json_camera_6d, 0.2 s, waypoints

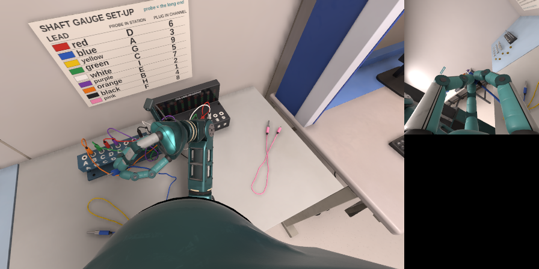R -169 69 400, -76 51 -41, -14 49 86, 3, tips 0 -3 146, 12 7 151, -11 7 151. Base. Camera 1557, 0 -56 -83
{"arm": {"position": [-0.169, 0.069, 0.400], "rotation": [-0.635, -0.712, 0.300, -0.138, 0.487, 0.862], "gripper": 0.003, "thumb": [0.000, -0.003, 0.146], "index": [0.012, 0.007, 0.151], "middle": [-0.011, 0.007, 0.151]}, "base": [0.000, 0.000, 0.000]}

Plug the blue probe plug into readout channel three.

{"arm": {"position": [-0.167, 0.071, 0.403], "rotation": [-0.629, -0.716, 0.303, -0.138, 0.487, 0.863], "gripper": 0.000, "thumb": [0.000, -0.002, 0.146], "index": [-0.004, 0.000, 0.142], "middle": [0.005, 0.000, 0.141]}, "base": [0.000, 0.000, 0.000]}
